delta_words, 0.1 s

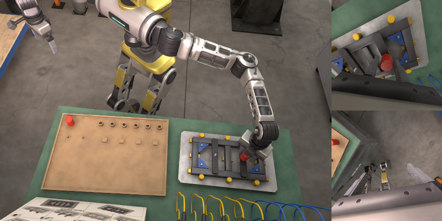R -461 806 804, 0 100 0, -75 0 66, 110. L 373 940 375, 0 100 0, 75 0 -66, 41. Base. Camera 1032, 5 85 52, 100 -6 0

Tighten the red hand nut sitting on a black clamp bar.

L right 0 tipaway 0 close 37 B500500500
